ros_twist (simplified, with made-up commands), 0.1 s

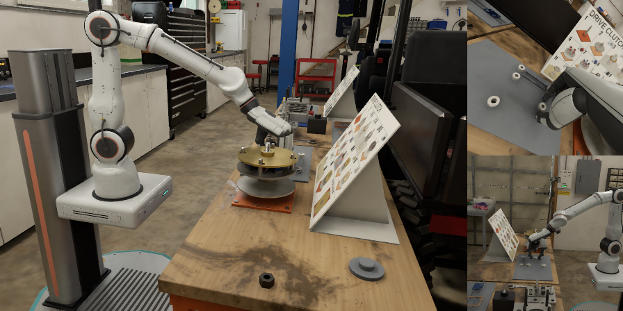R 586 123 23, 3 0 -100, 100 0 3, 17, tips 21 39 177, 22 92 178, 9 62 105, -14 58 94, -30 55 85. Base. Camera 718 -954 419, -23 91 -33, 97 25 1

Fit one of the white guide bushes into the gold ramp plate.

twist: {linear: {x: 0.000, y: 0.000, z: 0.000}, angular: {x: 0.00, y: 0.00, z: 0.00}}
gripper: {position: 0.012}
thumb: {thumb_x: -0.001, thumb_y: 0.030, thumb_z: 0.000}
index: {index_x: 0.004, index_y: -0.031, index_z: 0.005}
middle: {middle_x: 0.000, middle_y: 0.000, middle_z: 0.000}
ring: {ring_x: 0.000, ring_y: 0.000, ring_z: 0.000}
little: {little_x: 0.000, little_y: 0.000, little_z: 0.000}
cmd_vel: {linear: {x: 0.000, y: 0.000}, angular: {z: 0.00}}
